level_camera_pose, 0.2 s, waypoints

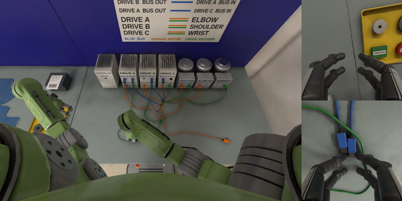R -93 791 189, 0 100 0, -33 0 -94, 20, tips 18 -19 147, 18 18 146, -18 18 146, -18 -18 147. L -498 704 299, 1 100 2, -98 1 18, 28, tips 19 22 146, 18 -22 146, -18 -23 147, -18 22 146. Base. Head 0 62. Camera 1647, 0 88 47, 100 0 0
R477698297500600500467500406020t500500500i500500500m500500500r500500500 L375676325501600502402501518028t500500500i500500500m500500500r500500500 B500500500 E500500

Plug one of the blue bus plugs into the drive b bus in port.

R477698297500600500467500405010t500505500i500495500m500496500r500505500 L376676325501600502402500518028i500500501r500501500
